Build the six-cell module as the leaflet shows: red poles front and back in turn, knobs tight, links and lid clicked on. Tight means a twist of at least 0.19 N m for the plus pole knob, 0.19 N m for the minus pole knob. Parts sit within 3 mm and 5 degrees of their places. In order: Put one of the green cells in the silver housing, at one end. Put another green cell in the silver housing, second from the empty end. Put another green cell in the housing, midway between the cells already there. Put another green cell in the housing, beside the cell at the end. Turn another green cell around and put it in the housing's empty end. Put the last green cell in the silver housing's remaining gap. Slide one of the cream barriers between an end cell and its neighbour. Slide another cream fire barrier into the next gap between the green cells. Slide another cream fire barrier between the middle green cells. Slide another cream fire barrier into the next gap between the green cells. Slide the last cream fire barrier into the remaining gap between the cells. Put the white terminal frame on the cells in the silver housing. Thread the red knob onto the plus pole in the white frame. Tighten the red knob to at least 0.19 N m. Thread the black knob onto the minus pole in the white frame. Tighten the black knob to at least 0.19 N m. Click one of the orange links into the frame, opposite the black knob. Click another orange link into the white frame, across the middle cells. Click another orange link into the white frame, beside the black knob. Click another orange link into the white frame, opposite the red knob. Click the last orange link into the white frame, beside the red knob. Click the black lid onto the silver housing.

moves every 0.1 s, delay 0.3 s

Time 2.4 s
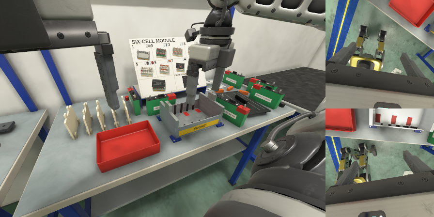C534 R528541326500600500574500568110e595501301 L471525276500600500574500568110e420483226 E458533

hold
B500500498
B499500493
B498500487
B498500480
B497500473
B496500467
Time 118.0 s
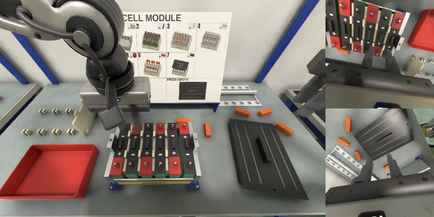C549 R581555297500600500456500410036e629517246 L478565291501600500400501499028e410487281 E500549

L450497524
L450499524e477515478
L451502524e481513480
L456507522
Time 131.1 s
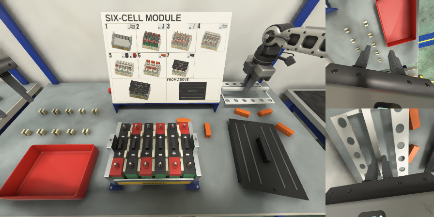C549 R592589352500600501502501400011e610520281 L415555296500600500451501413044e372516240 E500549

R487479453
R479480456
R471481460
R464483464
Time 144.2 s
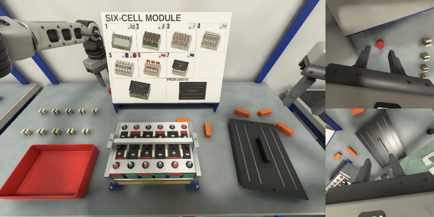C549 R581555297500600500587500451044e629519247 L437592368500600501451501413044e420522299 E500549

L501514500
L500508500
L500505500
hold
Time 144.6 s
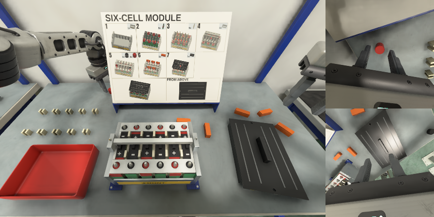C549 R581555297500600500587500451044e629519247 L437601367500600500451500413044e422527299 E500549

hold
L500500500500500500460
L500500500500500500460
L500500500500500500460
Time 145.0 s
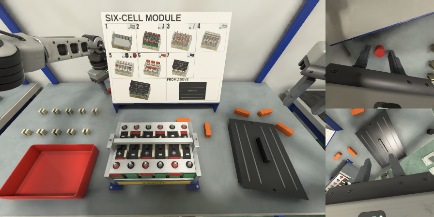C549 R581555297500600500587500451044e629519247 L437603367500600500451500413044e422528299 E500549

L500500500500500500490
L500499500500500500490
L500492500500500500490
L500484500
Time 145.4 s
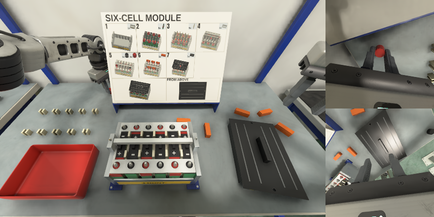C549 R581555297500600500587500451044e629519247 L437603367500600500451500413023e422528299 E500549

L500478499
L498474496
L494470485e480473491
R500500500 L490469473
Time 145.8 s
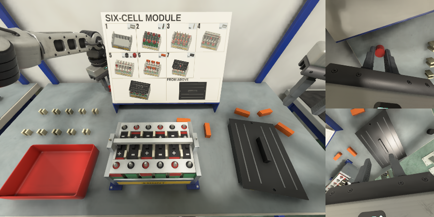C549 R581555297500600500587500451044e629519247 L437598367500600501451501413023e421526299 E500549

R500500500 L486473461499500500500
L486480453
L493483450
L502483449
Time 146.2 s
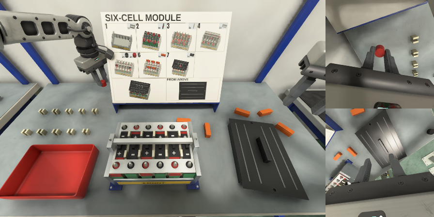C549 R581555297500600500587500451044e629519247 L433584356500600501451501413023e407512291 E500549

L512483449
L520483452e481496478
L526483455
L529483457
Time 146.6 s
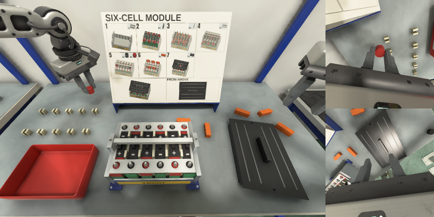C549 R581555297500600500587500451044e629519247 L433576334500600501451501413023e393505277 E500549

L532482459
L534483461
L536483461
L537483461
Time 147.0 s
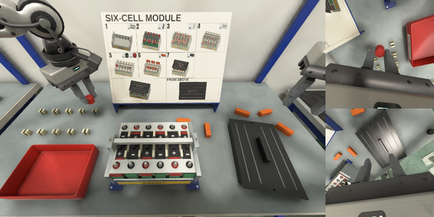C549 R581555297500600500587500451044e629519247 L446569315500600501451500413023e390502271 E500549

L537485461e517479505
L536490463
L531499467e522481509
L524508474e521485509
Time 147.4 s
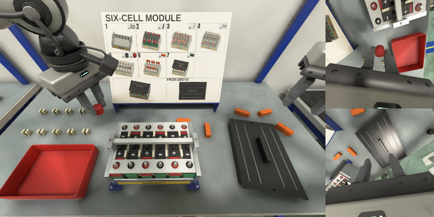C549 R581555297500600500587500451044e629519247 L459562300500600500451500413023e393497272 E500549

L515513485
L507514494
L502509498
hold
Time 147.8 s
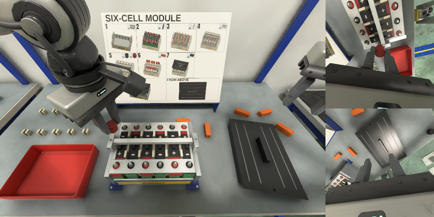C549 R581555297500600500587500451044e629519247 L472564287500600500451500413023e404488277 E500549

hold
hold
B499500500
L500500500 B490500500
B477500500
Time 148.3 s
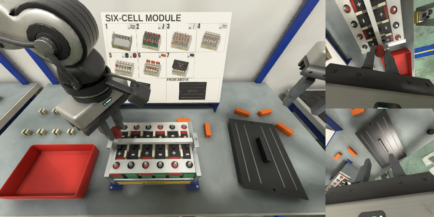C549 R581555297500600500587500451044e629519247 L472566287500600500451500413023e404489278 E500549

L500499498501500500500 B466500500
B466500500
B477500500
hold
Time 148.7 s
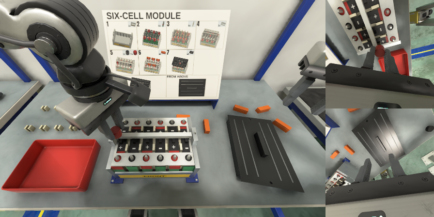C549 R581555297500600500587500451044e629519247 L472566287500600500451500413023e404489278 E500549

hold
hold
L500500499
hold
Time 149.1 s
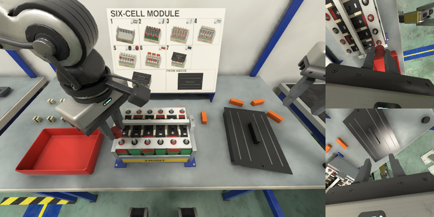C549 R581555297500600500587500451044e629520247 L472566287500600500451500413023e404489278 E500549

hold
hold
hold
L500505499
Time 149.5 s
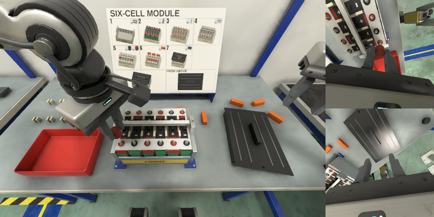C549 R581555297500600500587500451044e629519247 L472566287500600500451500413023e404489278 E500549

L500511499
L499514500
L499514500
L500512499
L500510499
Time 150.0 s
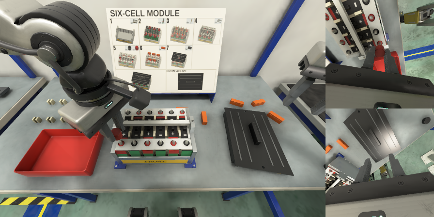C549 R581555297500600500587500451044e629519247 L472569286500600500451500413023e405490279 E500549

L500507500
L500505500
L500505500
L500505500
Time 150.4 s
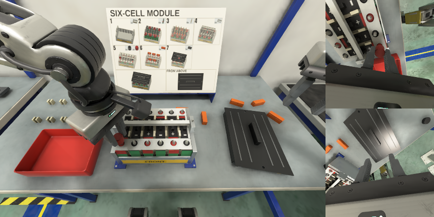C549 R581555297500600500587500451044e629519247 L472575286500600500451500413023e406492281 E500549

L500504500
L500504500
hold
hold
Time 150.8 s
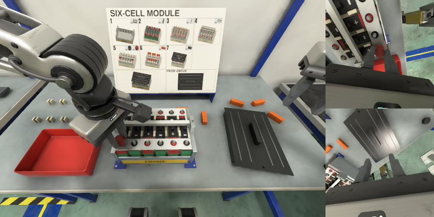C549 R581555297500600500587500451044e629519247 L472577286500600500451500413023e406493282 E500549

L499502500500508500500
L499502500500518500500
L499502500500532500500
L499502500500545500500e498506502
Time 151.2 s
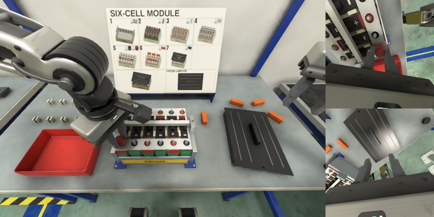C549 R581555297500600500587500451044e629519247 L472577286500600500447500415023e406493282 E500549

L499502500500551500500
L499502500500553500500
L499502500500553500500
L499502500500552500500e499505501
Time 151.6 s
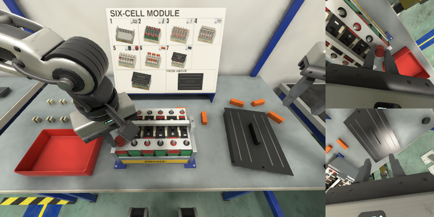C549 R581555297500600500587500451044e629520247 L472577286500600500412500452023e405495283 E500549

L499502500500552500500
L499502500500553500500
L499502500500553500500
L499502500500553501500
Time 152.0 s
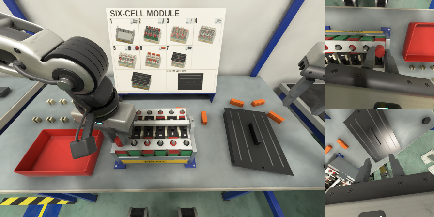C549 R581555297500600500587500451044e628519247 L472577286500600500407500538023e404499284 E500549

L499502500500553501500e499505502
L499502500500553500500
L499502500500552500500
L499502500500552500500e498505501
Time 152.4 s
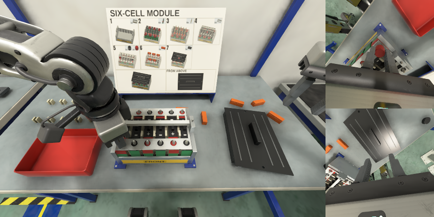C549 R581555297500600500587500451044e629519247 L472577286500600500463500593023e403502285 E500549

L499502500500553501500
L499502500500553501500
L499502500500553500500
L499502500500553500500e500506501
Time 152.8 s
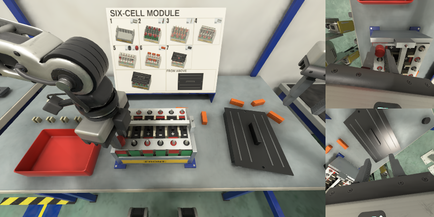C549 R581555297500600500587500451044e629519247 L472577286500600500540500592023e402504285 E500549

L499502500500552501500
L499501500500552501500
L499501500499553500500e499504500
L499501500499553500500
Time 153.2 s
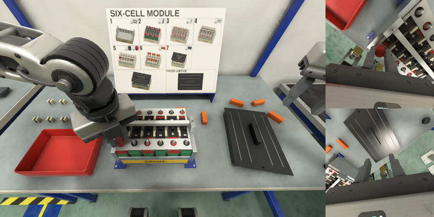C549 R581555297500600500587500451044e629520247 L472577286500600501589499545023e402507286 E500549

L499501500500552501500
L499501500500552501500e501505502
L499501500500553500500
L499501500500551500500e500503500
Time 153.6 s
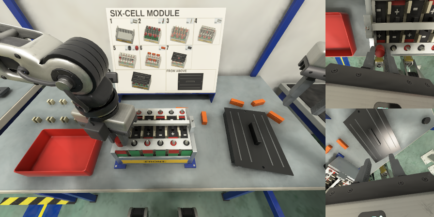C549 R581555297500600500587500451044e629519247 L472577286501600500595500468023e401509286 E500549

L499501500500541501500
L499501500500528501510
L499502500500509500500
L499502500500489500500
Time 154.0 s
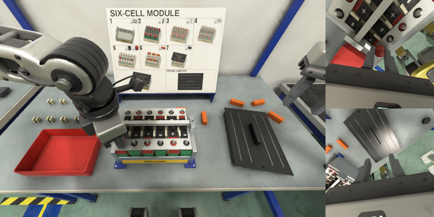C549 R581555297500600500587500451044e629519247 L472577286500600500541500409023e401511286 E500549

L499502500500468501500
L499502500500452501500e501494500
L499502500500446500500
L500501500500445500500
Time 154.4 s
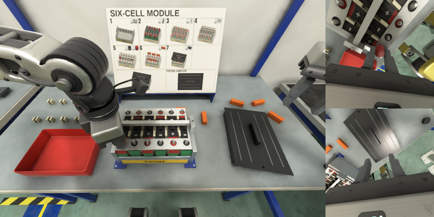C549 R581555297500600500587500451044e629519247 L472577286500600500552500415023e401511286 E500549

L500500500500445500500e501494499
L501500500500446500500
L501500500500446500500
L500500500500446500500e501494499
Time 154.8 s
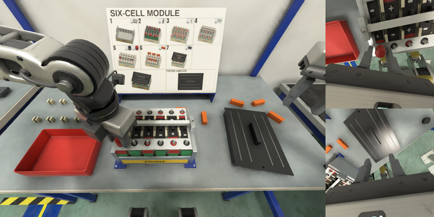C549 R581555297500600500587500451044e629519247 L472578286500600500598500481033e401509286 E500549

L499500500500446500500
L500500500500446500500
L500499500500446500500e503495499
L500499500500446500500
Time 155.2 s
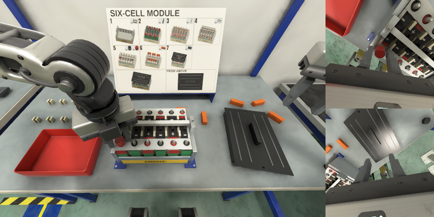C549 R581555297500600500587500451044e629519247 L472578286500600500581500559033e402507286 E500549

L500500500501446500500
L500501500501445500500e502494499
L500500500500445500500
L500500500500446500500e502492498
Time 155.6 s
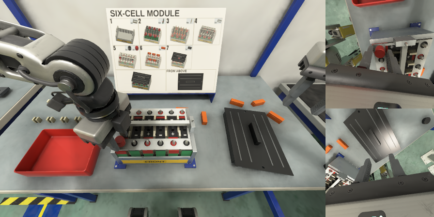C549 R581555297500600500587500451044e629519247 L472578286500600500511500599033e402505285 E500549

L500500500500446500500
L500500500500446500500
L500500500500446500500e502494499
L500500500500446500500
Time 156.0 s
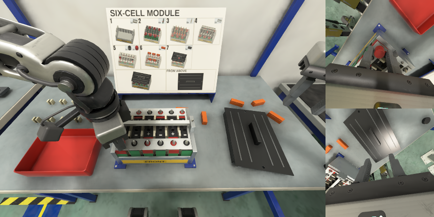C549 R581555297500600500587500451044e629519247 L472578286500600500434500575033e403501284 E500549

L500500500500446500500e503491498
L500500500500446500500
L500500500501446500500
L500500500500446500500
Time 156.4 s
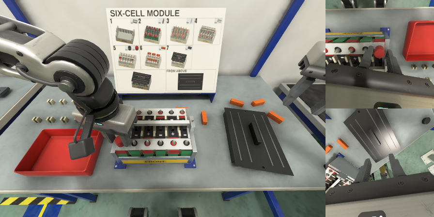C549 R581555297500600500587500451044e629519247 L472578286500600500400500502033e404499284 E500549

L500500500500446500500e504490497
L500500500500448500500
L500499500500458500500
L500500500500470500500
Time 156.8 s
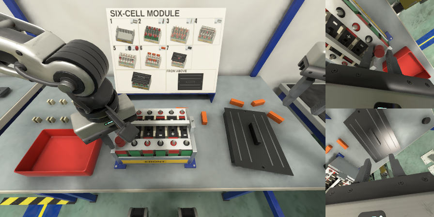C549 R581555297500600500587500451044e629519247 L472578286500600500430500428033e405495283 E500549

L500500500500484500500
L500500500500495500500
hold
hold
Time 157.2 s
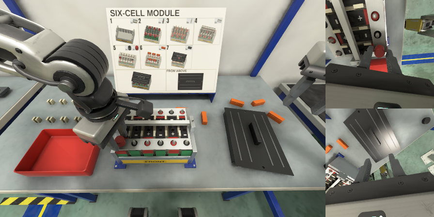C549 R581555297500600500587500451044e629519247 L472578286500600500470500405033e406493282 E500549

L500500500500508500467
L500500500500518500500
L500500500500534500500
L500500500500547500500e498505502
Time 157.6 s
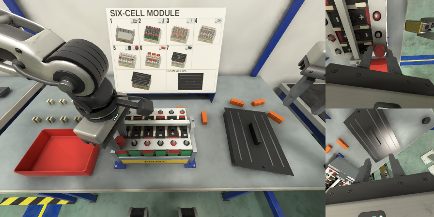C549 R581555297500600500587500451044e629519247 L472578286500600500467500406029e406493282 E500549

L500500500500553500500
L500500499500554500500
L500500499500554500500
L500500499500555501500e499505502
